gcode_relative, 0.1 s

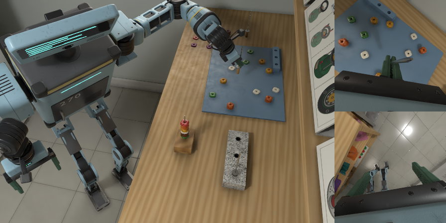R 431 -291 243, 0 0 -100, 0 -100 0, 110. L 391 651 128, 23 52 -82, 91 -41 0, 3. Base. Camera 1048 -246 1055, -53 38 -76, 62 78 -4

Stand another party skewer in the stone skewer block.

T2 G91 G1 X14.1 Y-19.7 Z0.8 A0.0 B0.0 C-2.4 S0.0
